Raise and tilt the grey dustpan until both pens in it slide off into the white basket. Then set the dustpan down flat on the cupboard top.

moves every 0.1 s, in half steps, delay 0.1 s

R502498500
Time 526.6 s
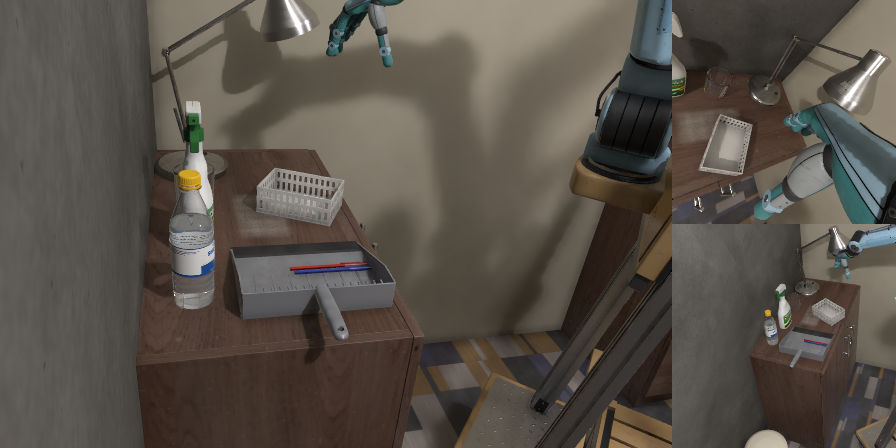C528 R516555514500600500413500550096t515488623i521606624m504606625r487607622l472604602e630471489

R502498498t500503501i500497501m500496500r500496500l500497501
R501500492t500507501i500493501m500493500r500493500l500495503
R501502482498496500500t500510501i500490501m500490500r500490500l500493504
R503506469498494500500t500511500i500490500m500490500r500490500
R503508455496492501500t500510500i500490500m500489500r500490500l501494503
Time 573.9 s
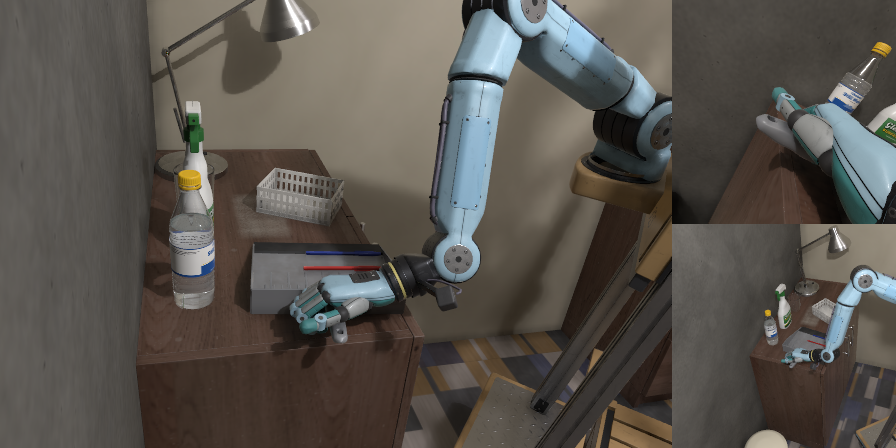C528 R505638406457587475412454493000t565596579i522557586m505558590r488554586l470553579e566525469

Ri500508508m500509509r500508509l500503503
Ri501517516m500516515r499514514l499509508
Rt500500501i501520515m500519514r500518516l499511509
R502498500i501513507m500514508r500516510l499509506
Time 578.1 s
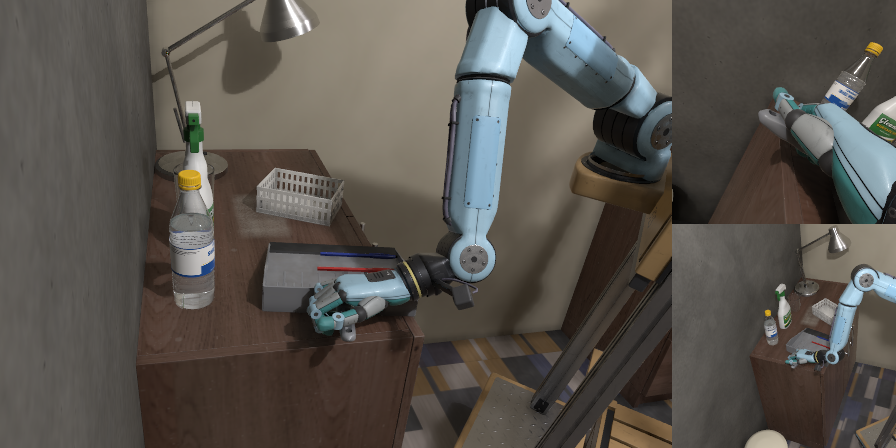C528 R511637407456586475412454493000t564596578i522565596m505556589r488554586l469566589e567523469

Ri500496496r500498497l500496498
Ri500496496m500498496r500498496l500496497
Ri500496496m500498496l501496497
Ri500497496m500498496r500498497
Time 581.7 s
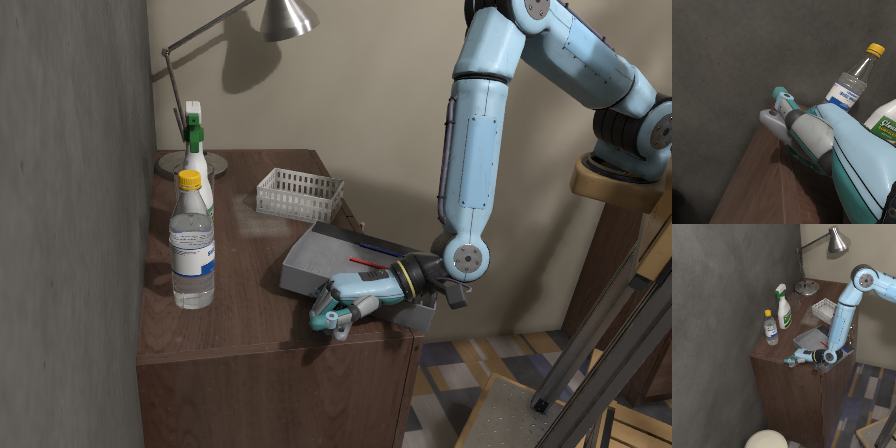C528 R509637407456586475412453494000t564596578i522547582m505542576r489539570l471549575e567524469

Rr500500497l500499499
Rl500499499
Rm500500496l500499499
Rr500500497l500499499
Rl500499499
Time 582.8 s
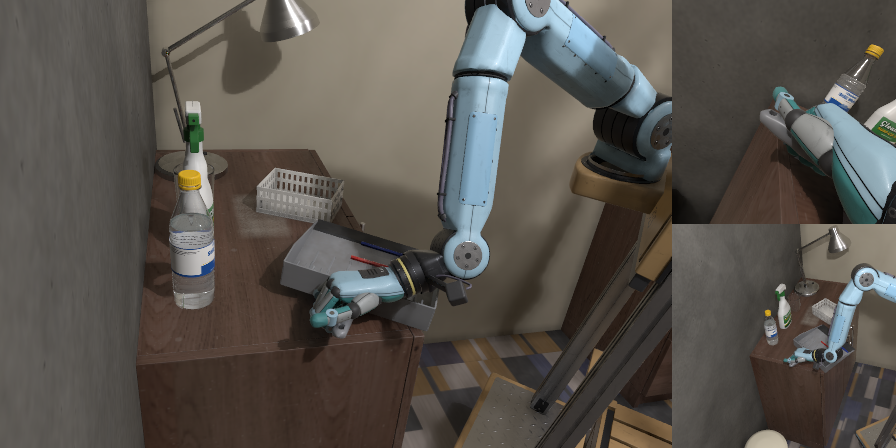C528 R508636407456586474412453493000t564596578i522546581m505542575r489538570l471546571e567523470

R500480500504490497500l500499498
R500478502503490495500i500499496
R500476502503488495500
R499474504503488495500l501500498
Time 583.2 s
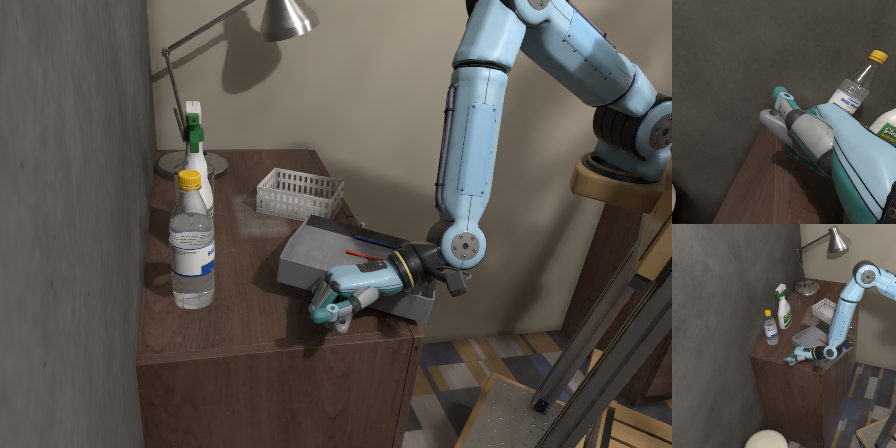C528 R508634407459587472412455488000t564596578i522546581m505542575r489538569l471545569e568520473

R497476505503486495500
R494476503503486495500i500499496
R494474503503486495500l500500499
R494474503503486495500
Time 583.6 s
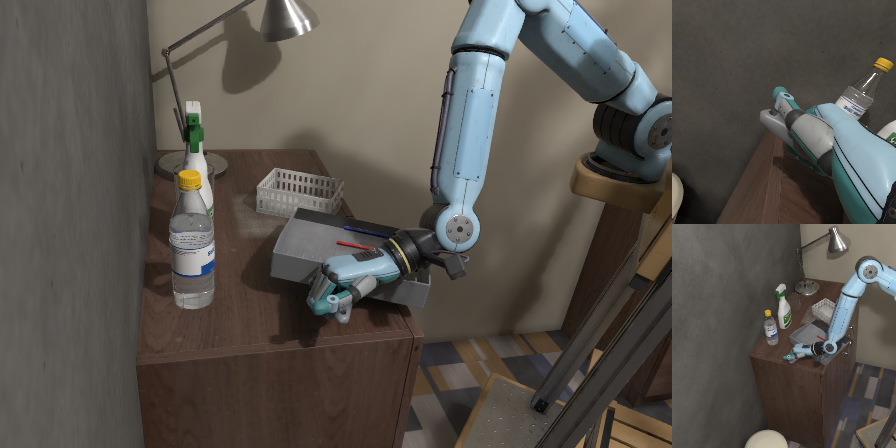C528 R508630407463588470412457481000t564596578i522546581m505542575r489538569l472545567e568517477

R492476503501484494500l500500499
R491478506501484494500l500500499
R490478504501484496500l500500499
R490480504503486495500l500500499
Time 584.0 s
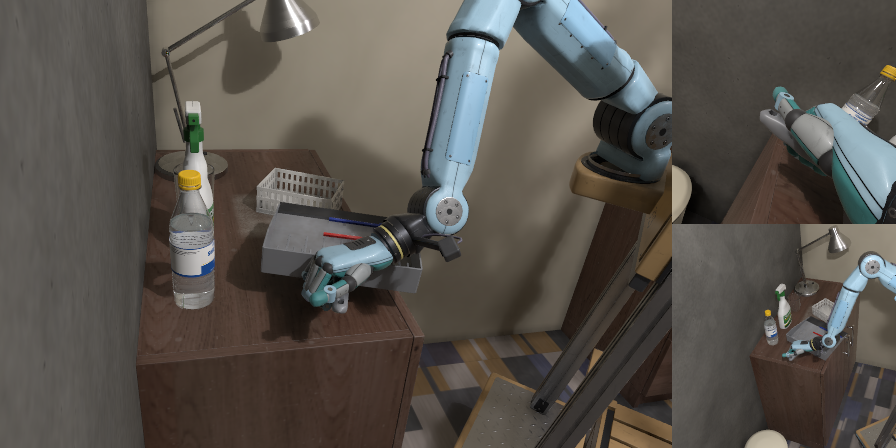C528 R506627407469589466413459474000t564596578i522546581m505542575r489538569l472545566e568514482

R490482504503486495500l500500499
R491484506503486495500l500500499
R491484506502488498500l500500499
R491486506502488498500l500500499
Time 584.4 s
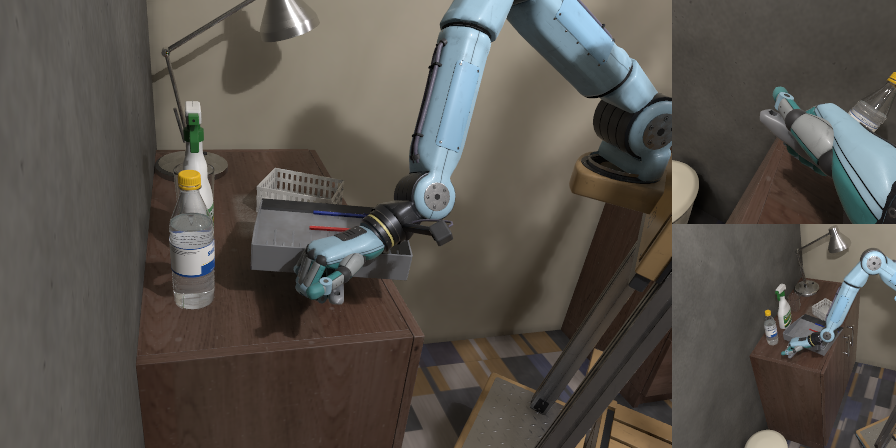C528 R505624407474590464414461466000t564596578i522546581m505542575r489538569l472545565e567513487

R490488504502490498500
R490490504504492497500l500500499
R494490501504492497500
R494492503l499500499
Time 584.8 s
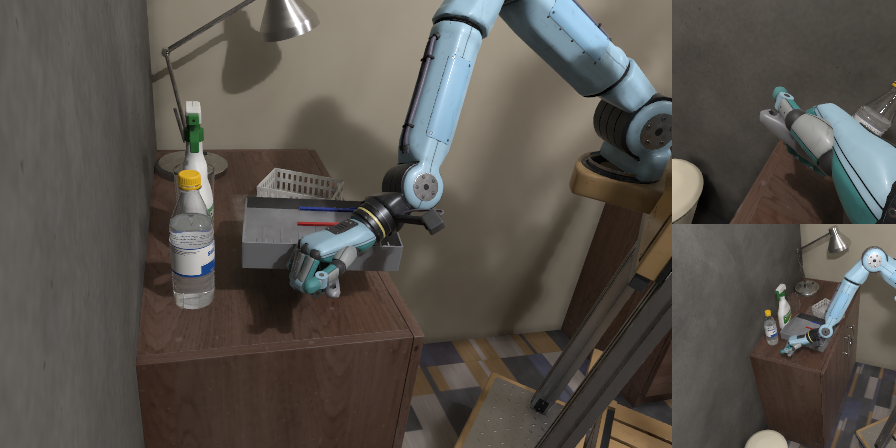C528 R503623408477590462416462461000t565596578i522546581m505542575r489538569l472545564e566513492

R496494503502496500500l499500499
Rl500500499
R500496502502498500500l500500499
Rl500500499
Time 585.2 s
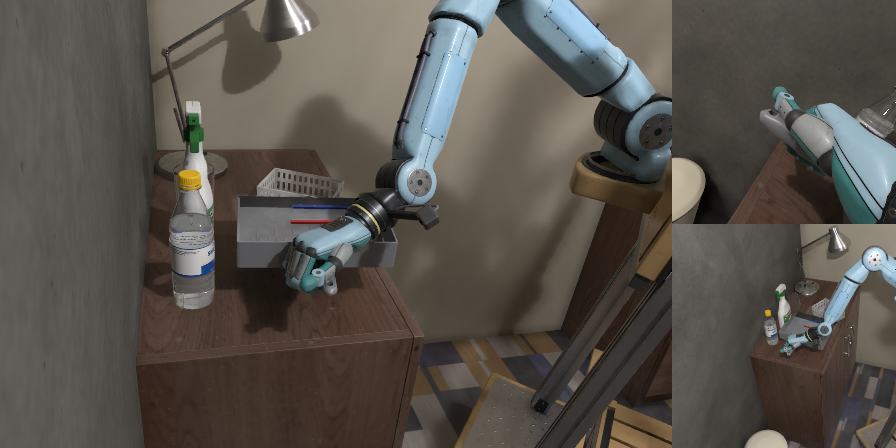C528 R502622408479590462417463459000t565596578i522546581m505542575r489538569l471545563e565514494

Rl500500499
Rl500500499
Rl500500499
R502496500504500501500l500500499
Rl500500499
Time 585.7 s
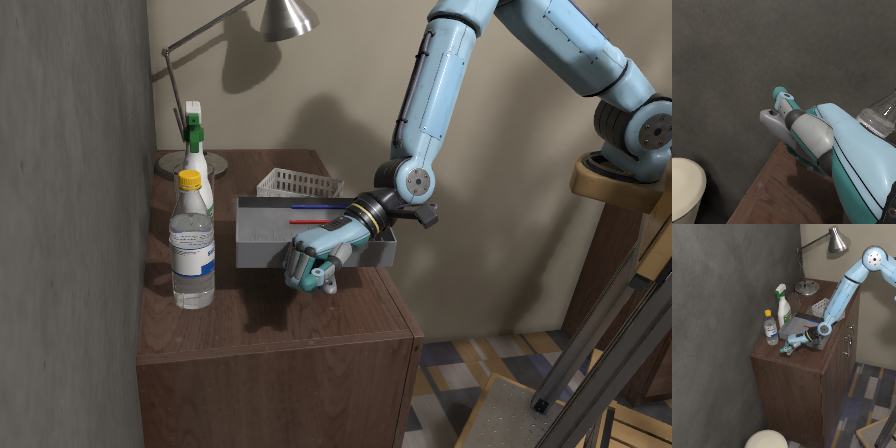C528 R501622408480590461417463459000t565596578i522546581m505542575r489538569l471545561e565514495

Rl500500499
Rl500500499
Rl500500499
R502496502l500500499
R503496504l500500499
R501494506502500500500l500500499
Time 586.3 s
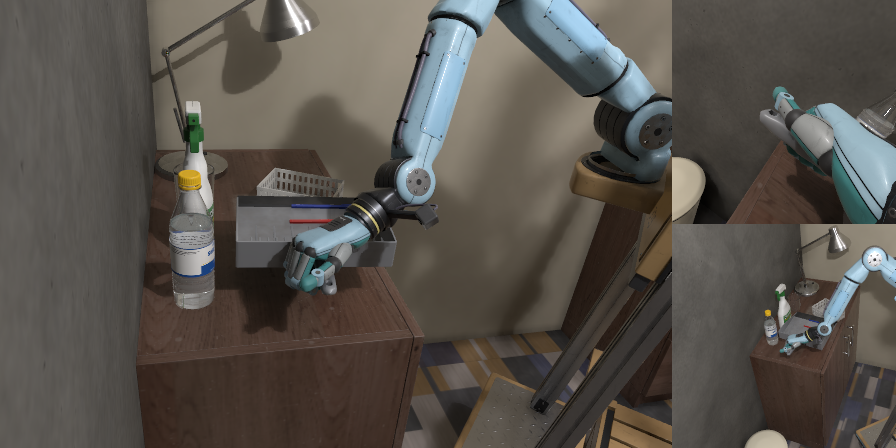C528 R501622408479590462417463458000t565596578i522546581m505542575r489538569l471545559e565514494

R500492510l500500499
R496492515500500500500l500500499
R495490519498500500500l500500499
R494488523498498500500l500500499
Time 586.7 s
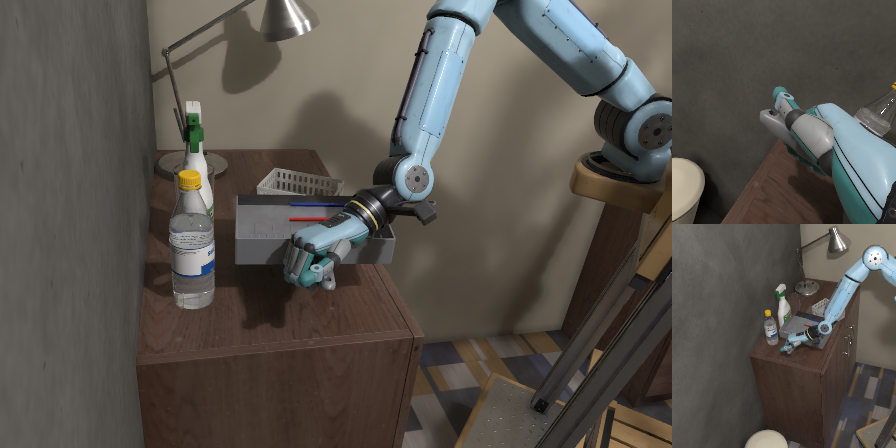C528 R501621410479590461417463459000t564596578i522546581m505542575r489538569l471545558e565513496

R492486526498498498500l500500499
R490484528498498498500l500500499
R491484532496500499500l500500499
R490484536496500499500l500500499
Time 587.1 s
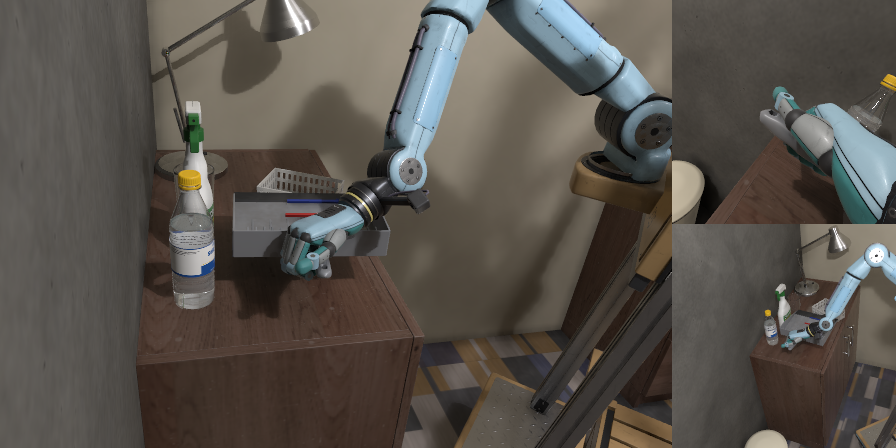C528 R499620414480588458417462459000t565596578i522546581m505542575r489538569l471545557e564514502

R488482536496500499500l500500499
R486482539496498499500l500500499
R486482539494498501500i500499496
R486482539494498499500l500500499
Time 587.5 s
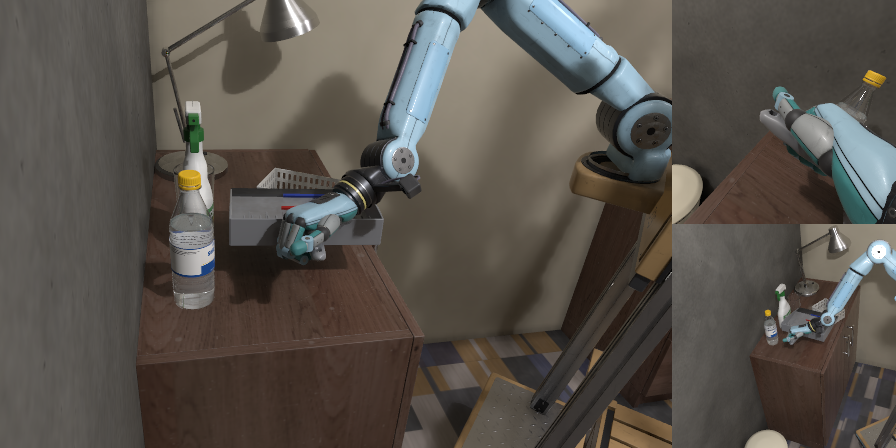C528 R497617420481587454417461461000t565596578i522546581m505542575r489538569l471545555e564515510

R488482538
R488482538496500499500l500500499
R488482536496500499500
R487484534496500499500l500500499
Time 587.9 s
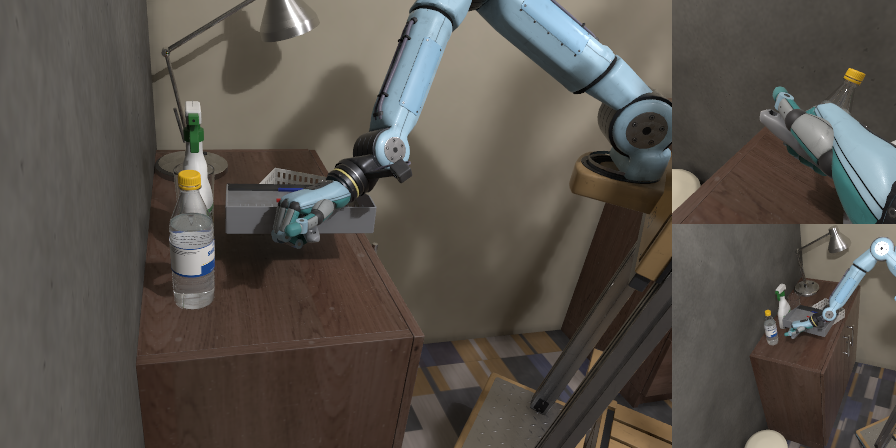C528 R494615427482585450417460462000t565596578i522545581m505542575r489538569l471545554e563516520

R489484532496498501500
R491486530496498501500
R492486528l500500499
R493488521498500498500
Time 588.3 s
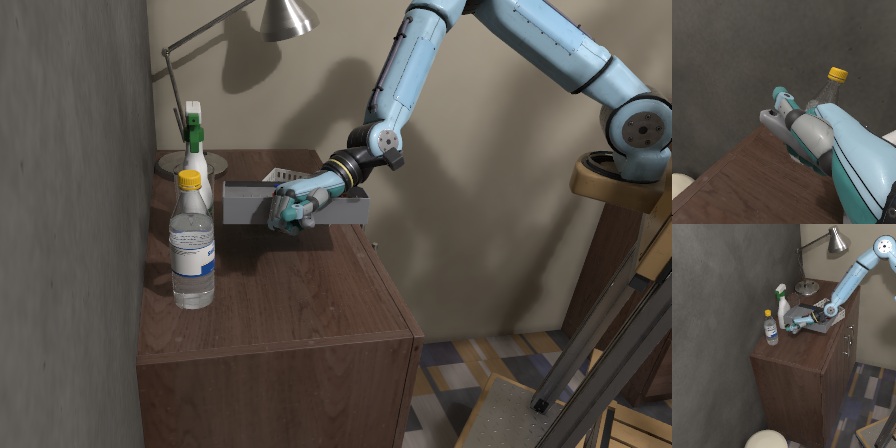C528 R492613432482583447417459463000t565596578i522545581m505542575r489538569l471545554e563519529

R495488519
R498492514500500500500l500500499
R499492508
R501494504i500499496
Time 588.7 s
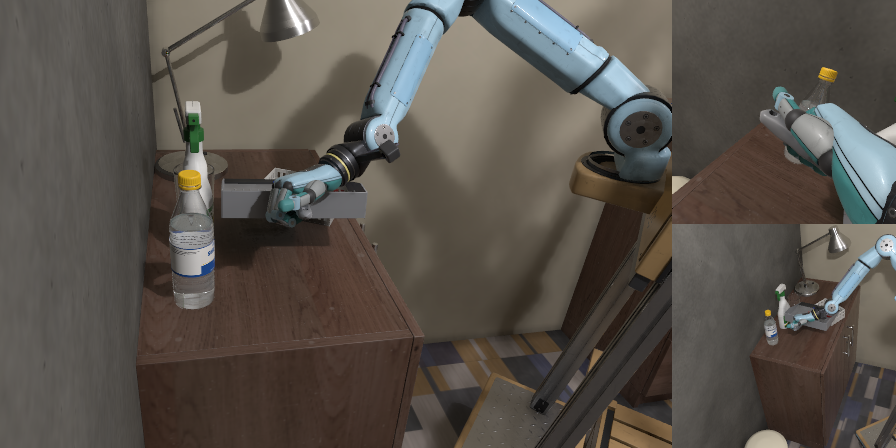C528 R491611435483582445417458464000t564596578i522545581m505541575r489538569l471545553e564520534

R500496502502500500500m500500496
Rl500500499
hold
hold
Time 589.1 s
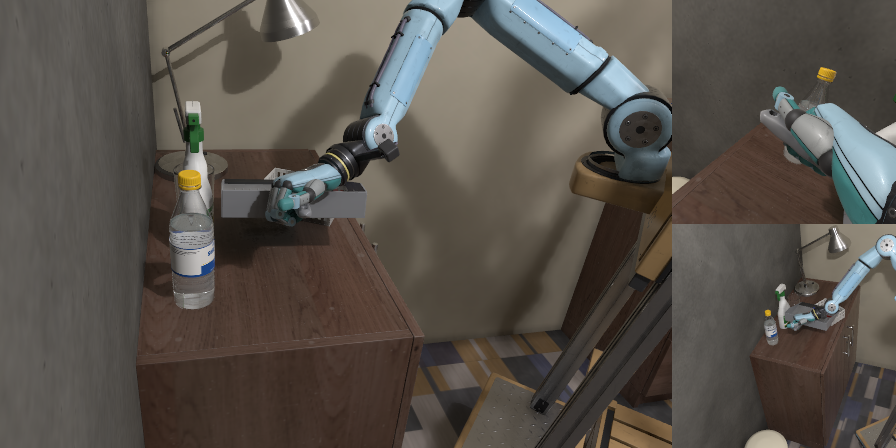C528 R491611435483581444416458464000t564596578i522545581m505541575r489538569l471545552e564521535

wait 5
R502494500
R502490500500500500500
R502488502
R502488502500500500500
R502486502498500500500
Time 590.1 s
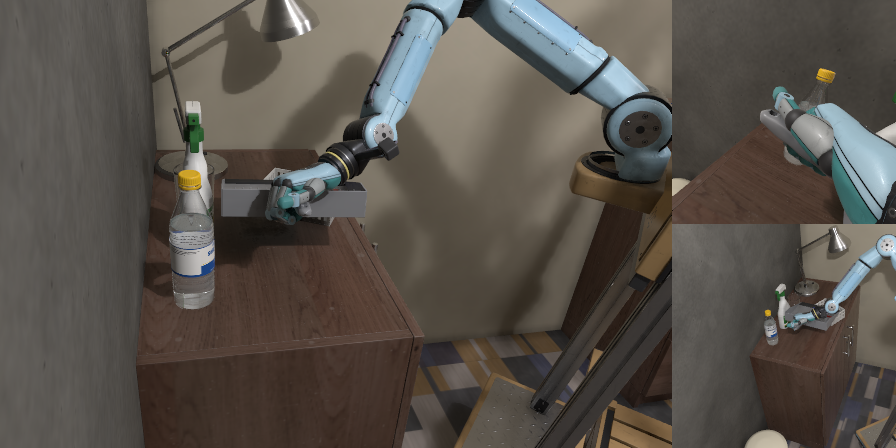C528 R491611435483581444416458465000t564596578i522545581m505541575r489538569l471545552e564521536

R502484502498500498500
R503484504496500499500
R503484506
R503484506496500501500
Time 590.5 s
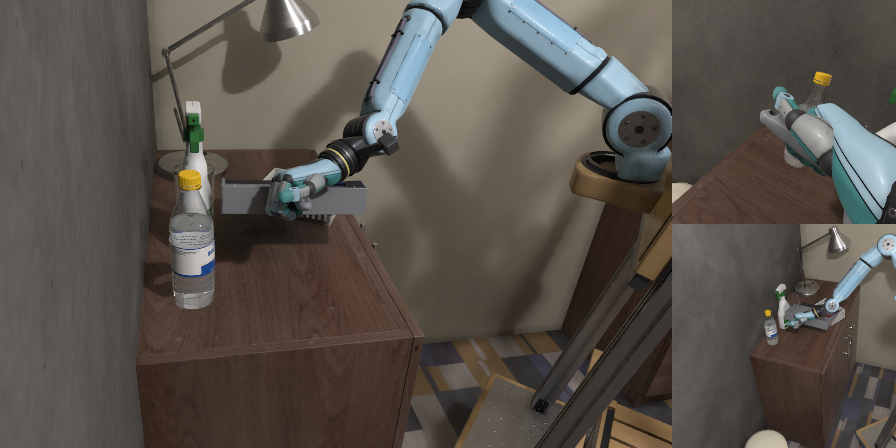C528 R491609435484579441416458466000t564596578i522545581m505541575r489538569l471545552e564522538

R503484504496500499500
R501484506496500499500
R501484506496500499500
R501484506496498499500
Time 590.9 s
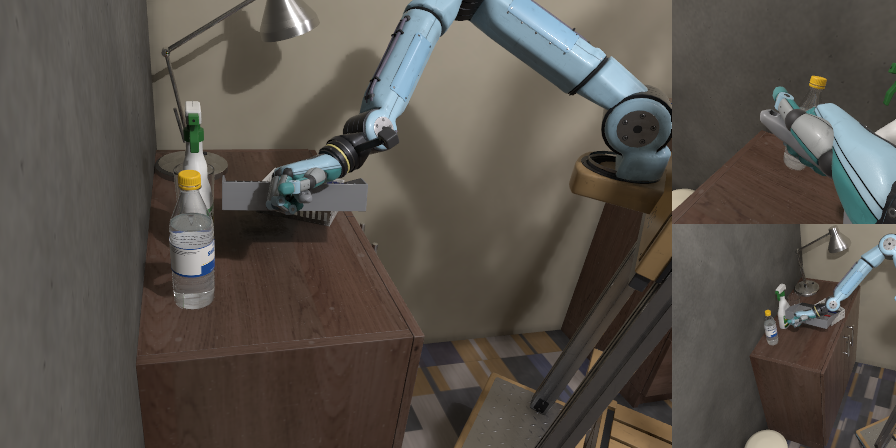C528 R491606436484577438416457468000t564596578i522545581m505541575r489538569l471545552e564523542

R501484506
R501482506496500499500
R503480504
R503482504496500499500l500500499
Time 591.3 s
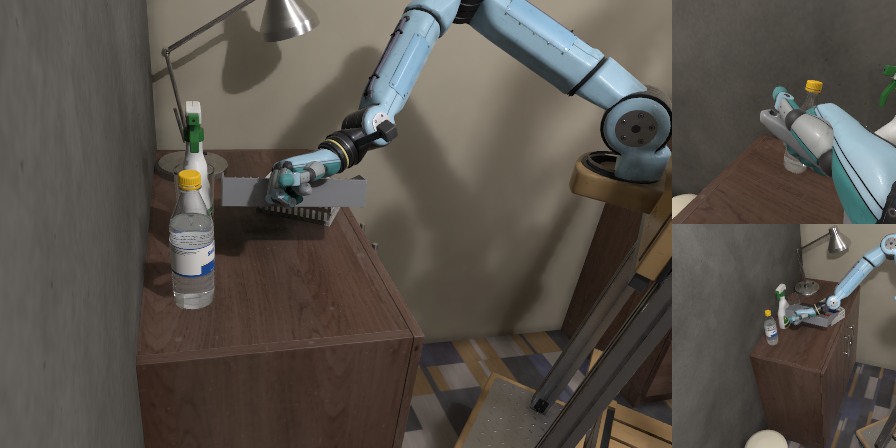C528 R491604437485575436416456469000t564596578i522545581m505541575r489538569l471545552e565525545

R501480504496500501500
R501482506496500499500
R501480506496500499500m500500496
R503480506496500499500i500499496
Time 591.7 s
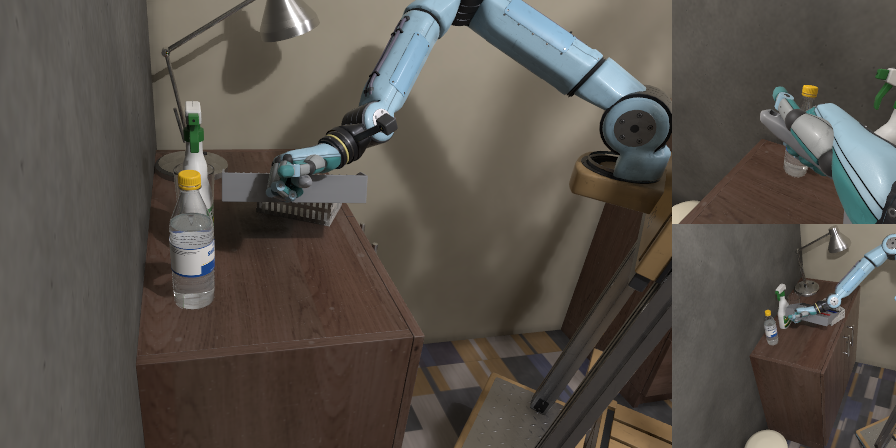C528 R491602438485572433415456471000t564596578i522545580m505541575r489538569l471545552e565526548

R501480506
R501480504498500500500
R501478504496500501500
R501480506496500499500
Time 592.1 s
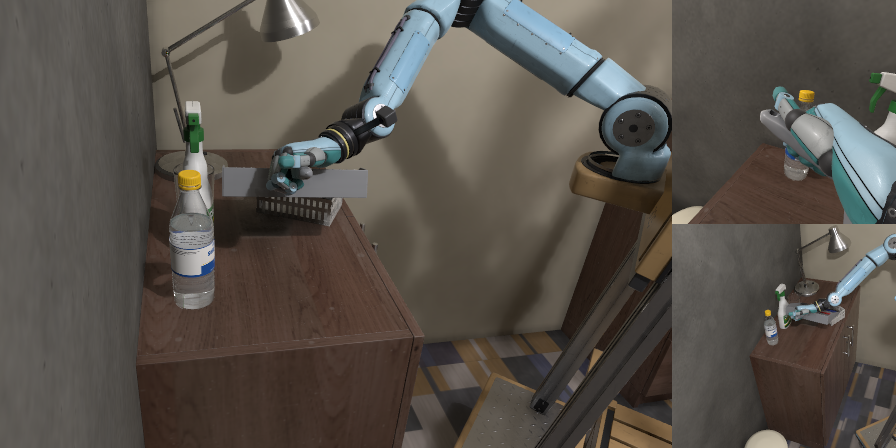C528 R491599439486570430415455472000t564596578i521545580m505541575r489538569l471545552e566527551

R501482508496500499500
R501480506496500499500
R501480506496500499500
R501480506496500499500
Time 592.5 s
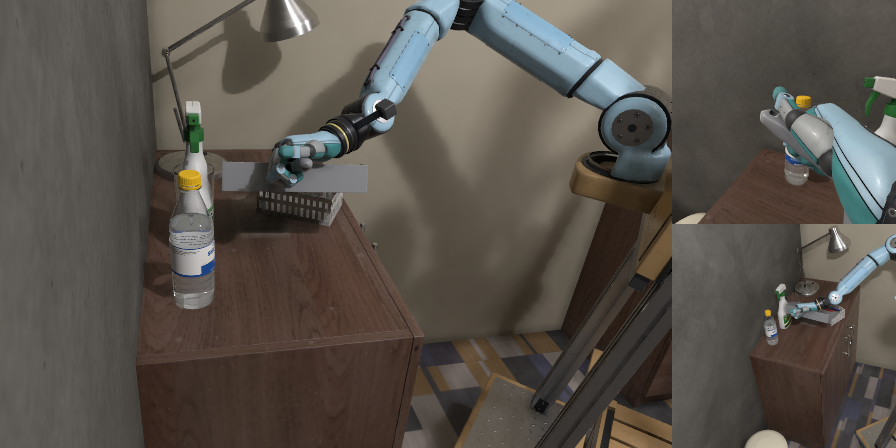C528 R491596439486567427415455475000t564596578i521545580m505541575r489538569l471545552e567529555

R501482506
R501482506496500499500
R501482506
R501480508496500499500
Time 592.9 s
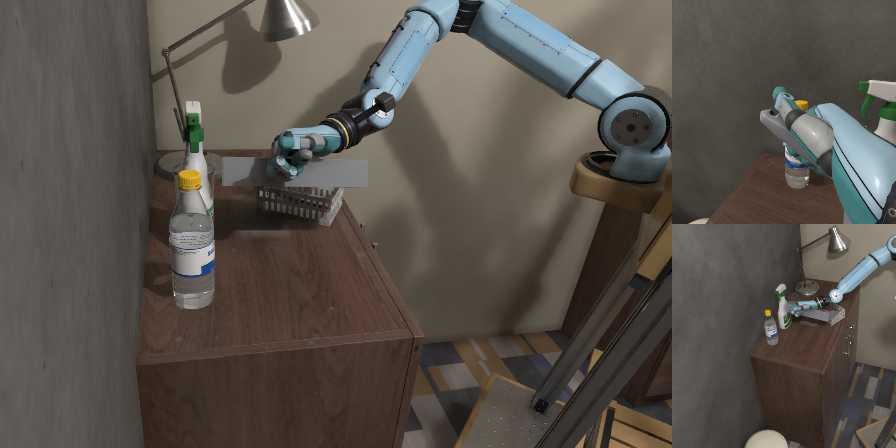C528 R491593440487564425414454476000t564596578i521545580m505541575r489538569l471545552e568531558

R501480508496500501500
R501482508496500499500
R501482506496500499500
R501482508496500499500
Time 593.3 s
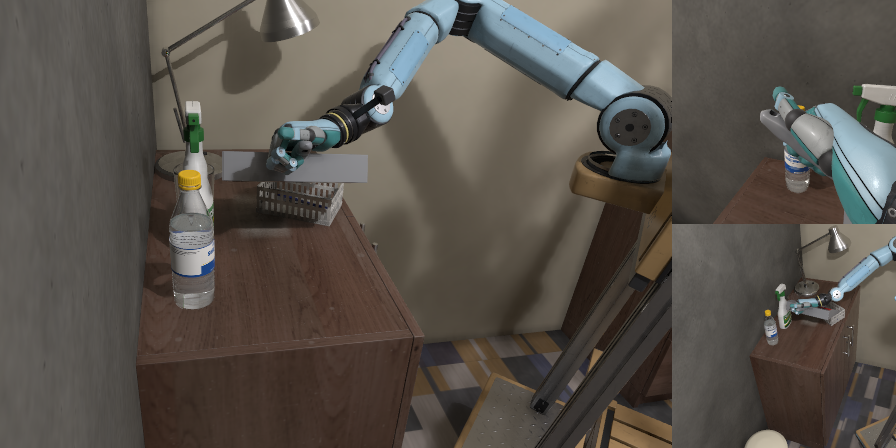C528 R490590442487562422414454478000t564596578i521545580m505541575r489538569l471545552e568533561

R499482508496500499500
R499482508
R499482508496500501500
R500482510496500501500
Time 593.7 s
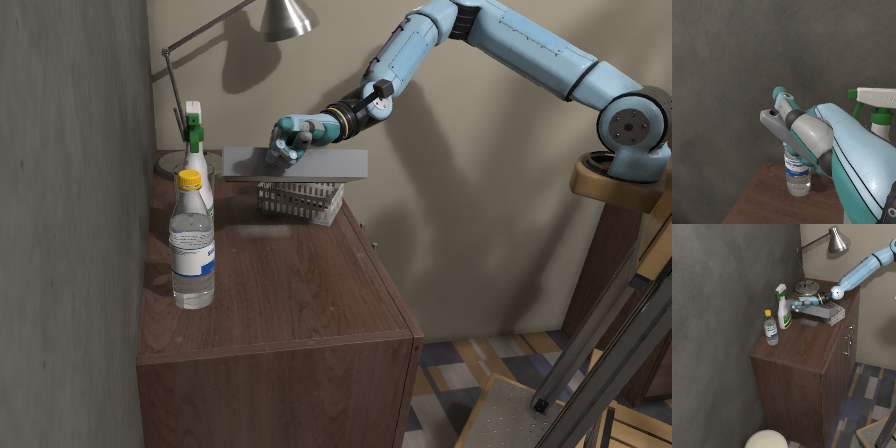C528 R490587443488558420413454480000t564596578i521545580m505541575r489538569l471545552e569536563

R500482510496500499500
R499480508496498499500
R499484508496498499500
R501486508
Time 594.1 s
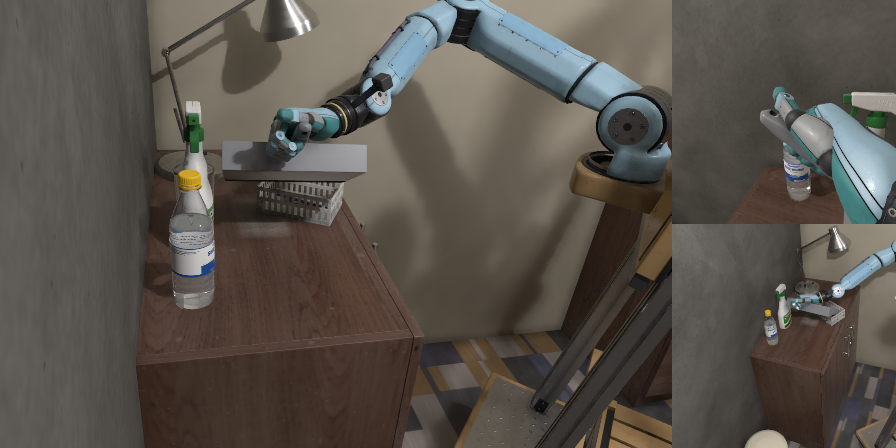C528 R490585444488555418413454482000t564596578i521545580m505541575r489538569l471545552e570538567

R501486506498500500500
R503488504
R503488504498500498500
hold
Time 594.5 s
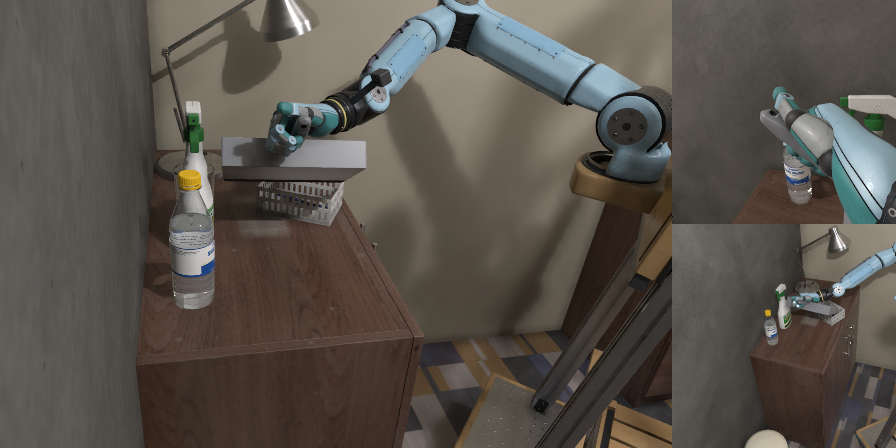C528 R489583446488553416413453483000t564596578i521545580m505541575r489538569l471545552e570541569

hold
hold
hold
R500494502
R501490504
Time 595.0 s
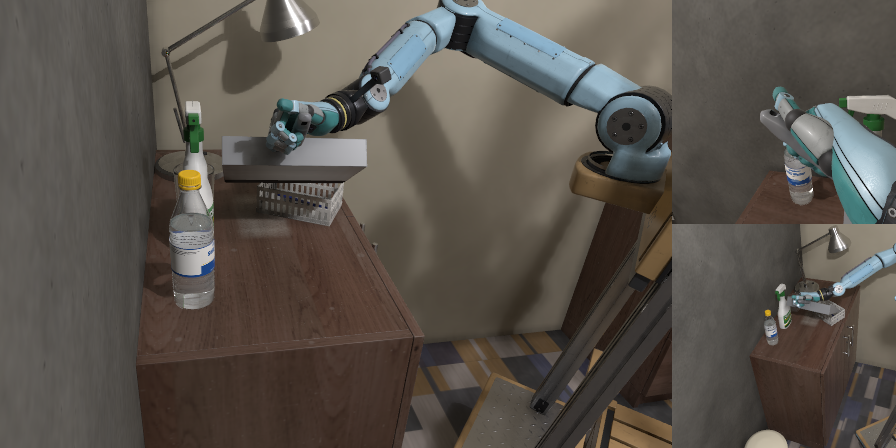C528 R490582446489552415413454483000t564596578i521545580m505541575r489538569l471545552e571542570

R501488506500500500500
R501488506498500500500
R501486508496500501500
R500482510496500499500
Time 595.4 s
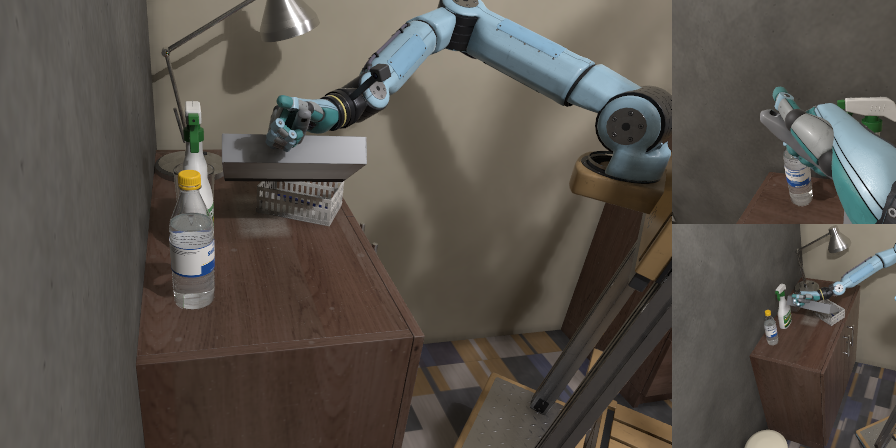C528 R489581447489551414413454484000t564596578i521545580m505541575r489538569l471545552e571543571

R500480512496500499500
R500482512496500499500
R500482512496500499500
R500482512494500499500
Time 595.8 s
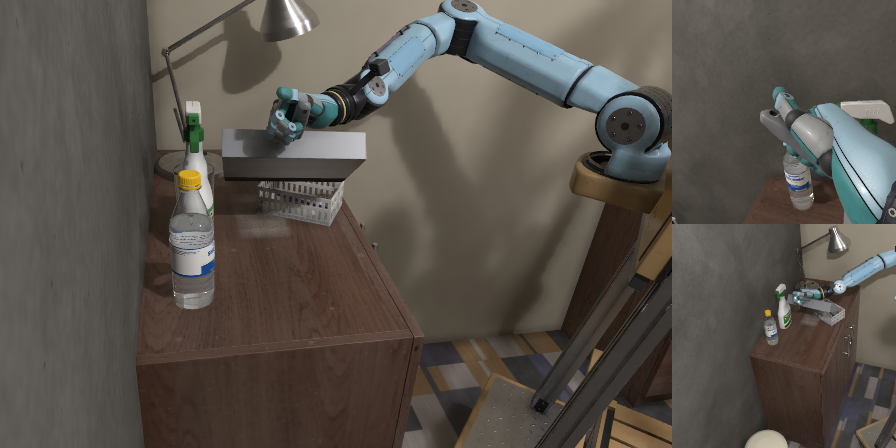C528 R489579448489548413413454486000t564596578i521545580m505541575r489538569l471545552e572546573

R500480512494500499500
R500480512494500499500
R500480512496500499500
R500482514496500499500
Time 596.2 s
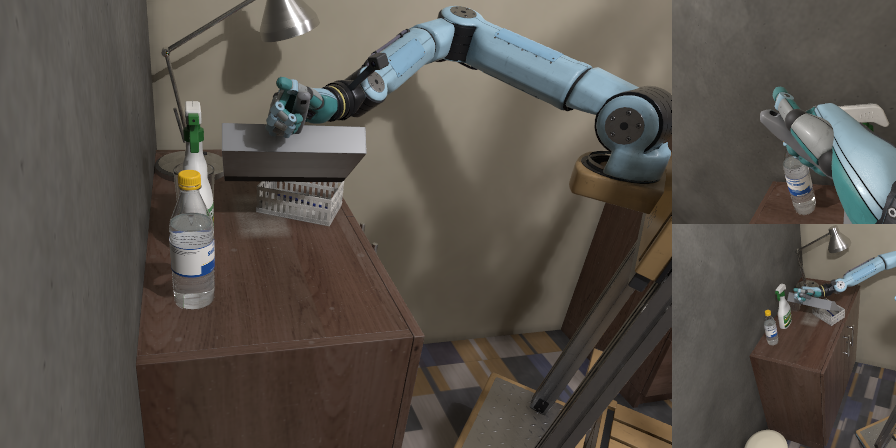C528 R489575451490543410412454488000t564596578i521545580m505541575r489538569l471545552e573550576

R500482514496500499500
R500482514494500499500
R500482512494500499500
R500482512494500499500
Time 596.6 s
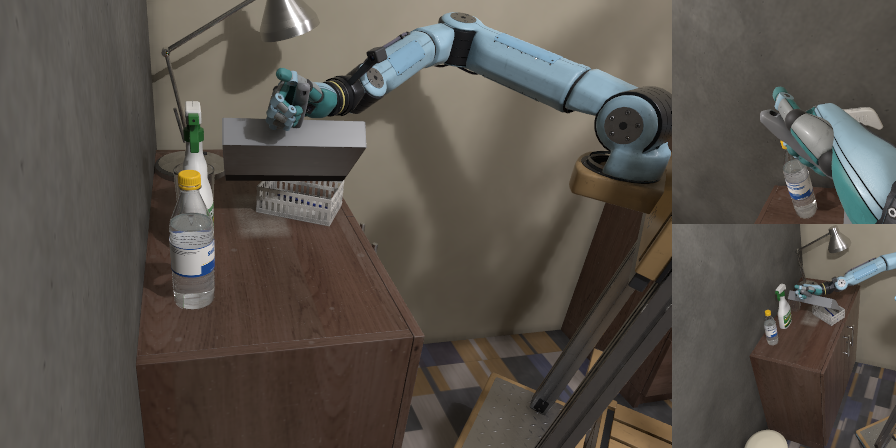C528 R488573453490539409412454490000t564596578i521545580m505541575r489538569l471545552e574554579

R500482514496500499500
R500484514496500499500
R500482514494500499500
R500482514494500499500
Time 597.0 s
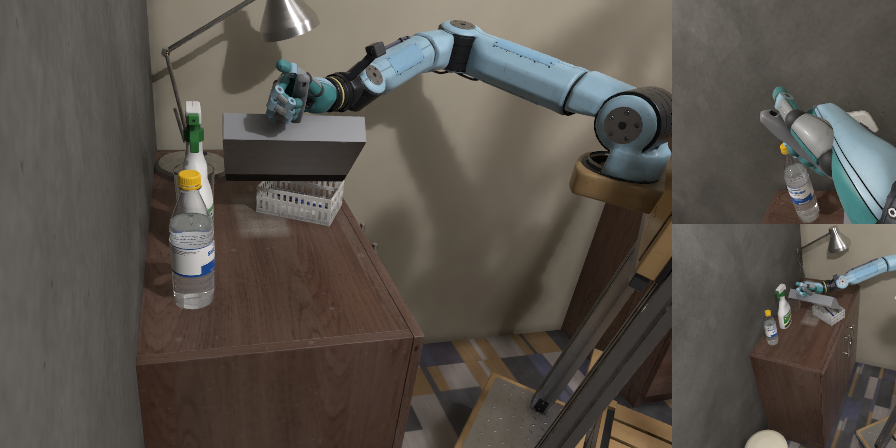C528 R488570456490535407411455492000t564596578i521545580m505541575r489538569l471545552e575558581

R500484514494500499500
R500482514496500499500
R500486512496500499500
R500488510
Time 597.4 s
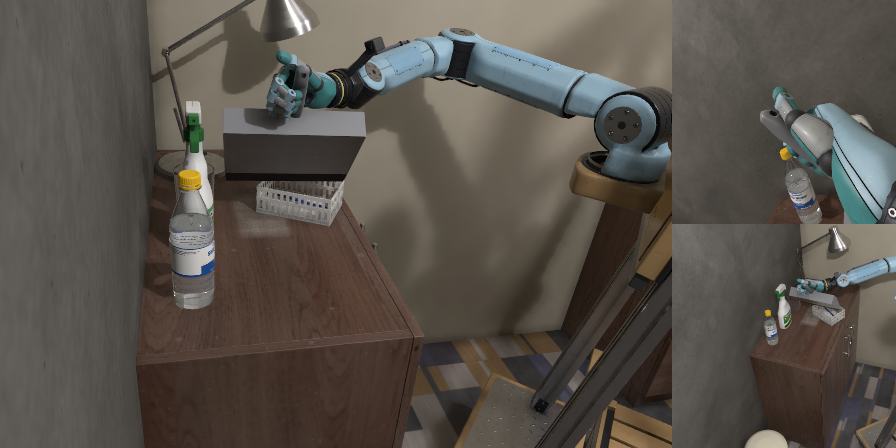C528 R488567458490531405411455494000t564596578i521545580m505541575r489538569l471545552e576562583

R501490508498500500500l500500499
R501490506498500500500r500500496
hold
Rm500500496
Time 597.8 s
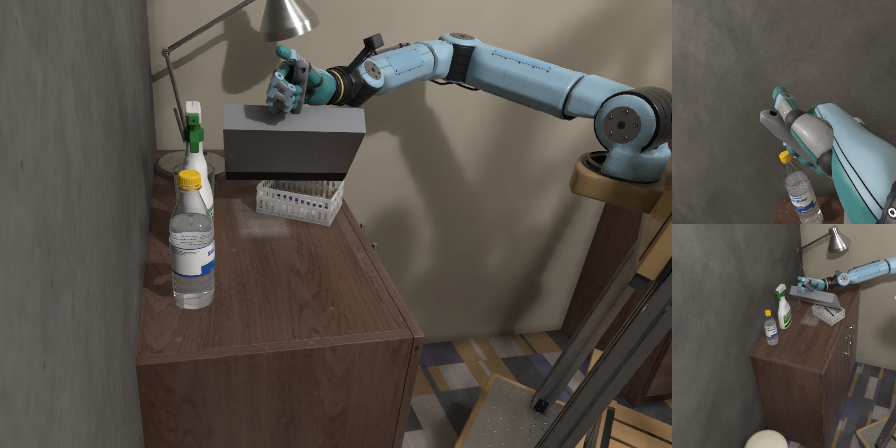C528 R487566460490528405411455496000t564596578i521545580m505541575r489538569l471545552e577565584

Ri500499496
hold
hold
R502494502502500500500
R501492504500500500500
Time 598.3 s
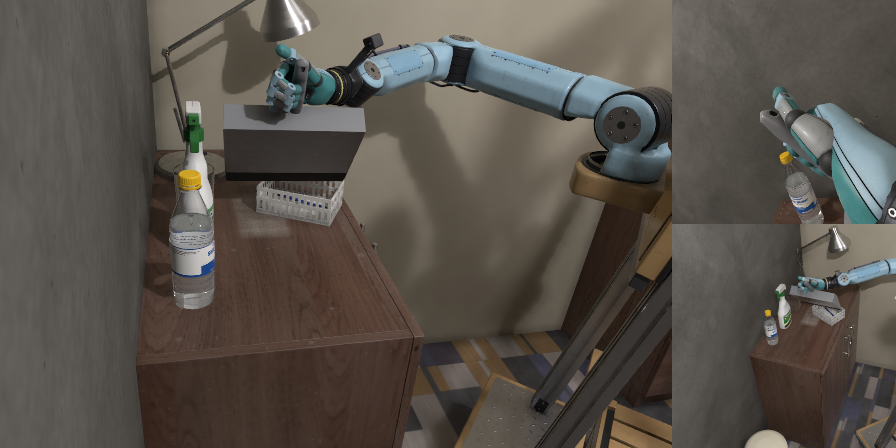C528 R487566460490527404411455496000t564596578i521545580m505541574r489537568l471545552e577566584

R501490506498500498500
R499490508
R500488510498500498500
R500486512496500499500
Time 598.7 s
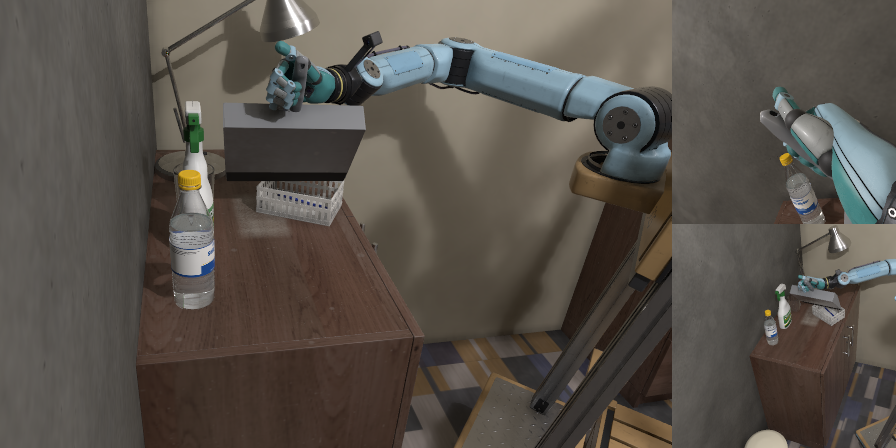C528 R487565461491526404410456497000t564596578i521545580m505541574r489537568l471545552e577567584

R498486514494500499500
R499486516494500499500
R499486516494500499500
R499484516496500499500
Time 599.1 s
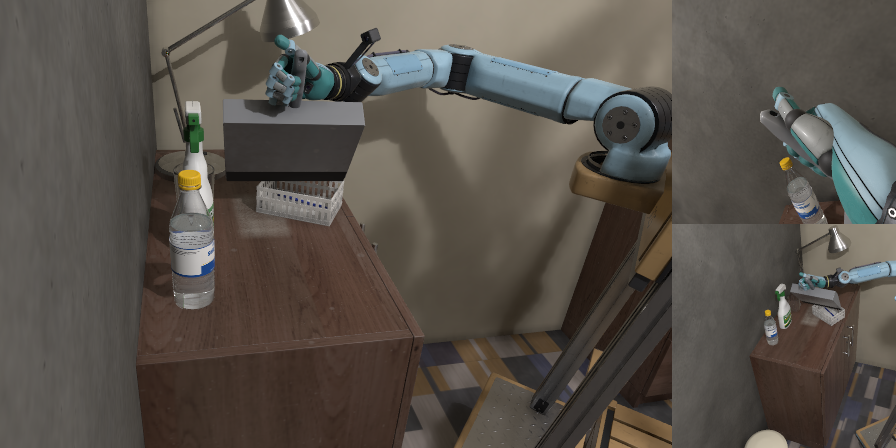C528 R487563464491521403410456499000t564596578i521545580m505541574r489537568l471545552e578571585

R498486514496500499500
R498484514494500499500
R498486514494500499500
R498486514494500499500
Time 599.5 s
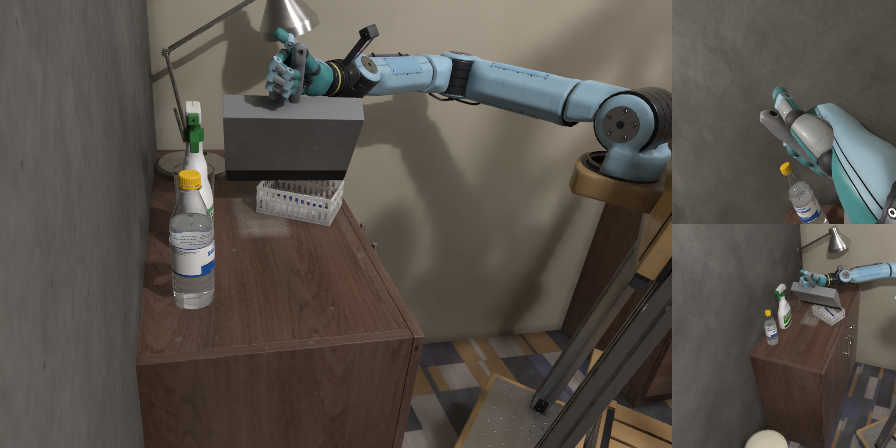C528 R486561466491518402410457501000t564596578i521545580m505541574r489537568l471545552e579575586

R500486514494500499500
R500486514494500499500
R499486516494500499500
R499486516494500499500
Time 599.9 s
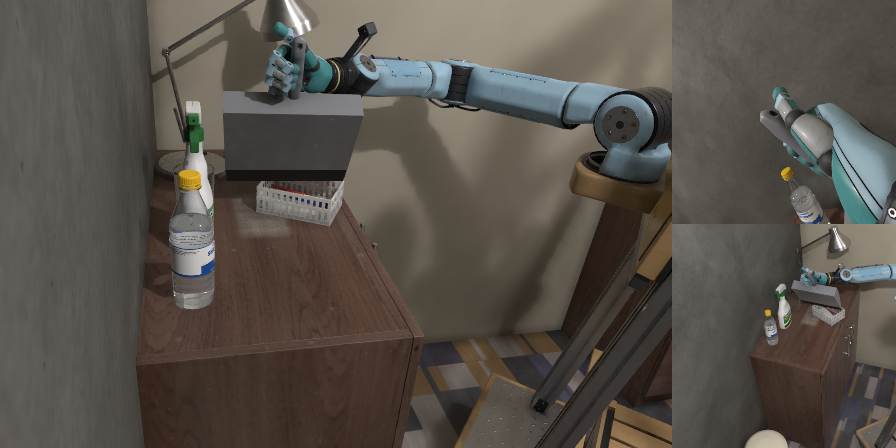C528 R486558469491513401409458503000t564596578i521545580m505541574r489537568l471545552e580579587

R499486516494500499500
R499486516494500499500
R499488516494500499500
R499488516494500499500
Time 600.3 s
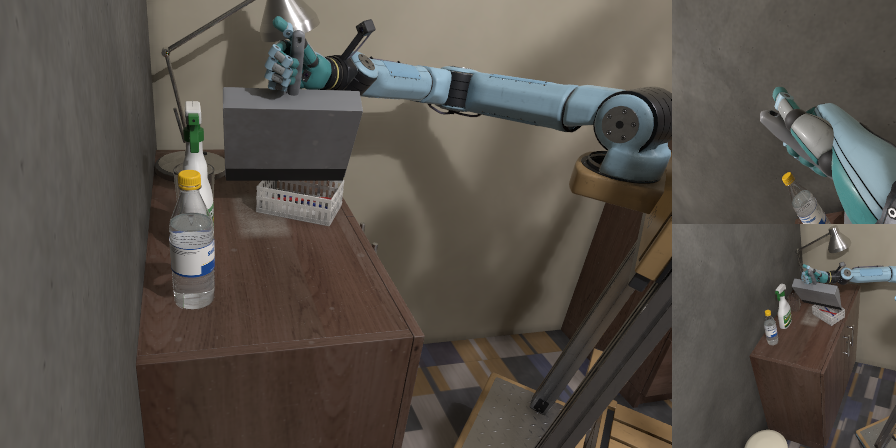C528 R485556472491508401409459505000t564596578i521545580m505541574r489537568l471545552e581583587

R499488516494500499500
R499488516496500499500
R500490514496500499500
R500490510
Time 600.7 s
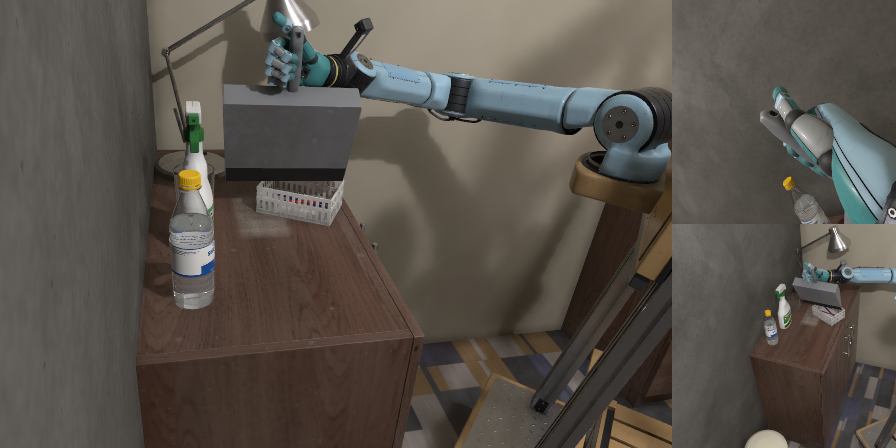C528 R484555475491504400409460507000t564596578i521545580m505541574r489537568l471545552e582587587

R499492508498500498500
R499492508498500498500
hold
hold
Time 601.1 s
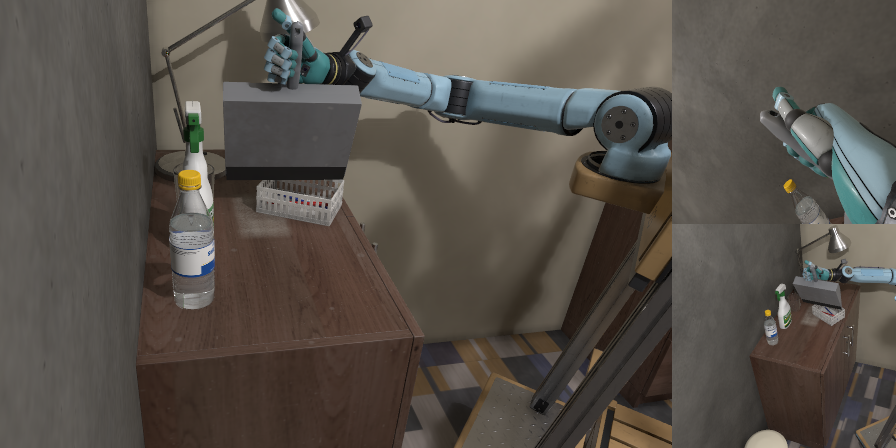C528 R484554477491502400408461508000t564596578i521545580m505541574r489537568l471545552e582589587

hold
hold
R503498495
R503498493502500502500
R504498489504500501500
